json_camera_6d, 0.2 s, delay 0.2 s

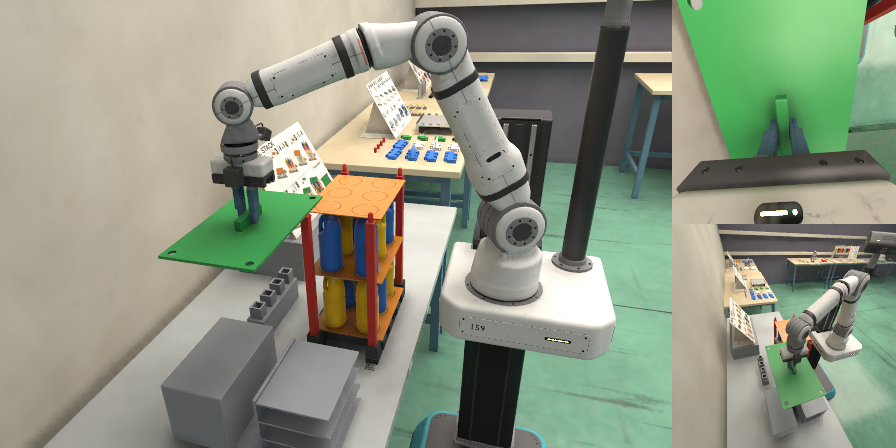R -174 -16 998, 4 90 43, 95 10 -31, 15. Base. Camera 868, -5 -90 -43
{"arm": {"position": [-0.174, -0.016, 0.998], "rotation": [0.322, -0.422, 0.847, 0.946, 0.105, -0.307], "gripper": 0.015}, "base": [0.000, 0.000, 0.000]}

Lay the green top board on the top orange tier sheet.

{"arm": {"position": [-0.130, -0.043, 1.042], "rotation": [0.322, -0.425, 0.846, 0.946, 0.104, -0.308], "gripper": 0.000}, "base": [0.000, 0.000, 0.000]}
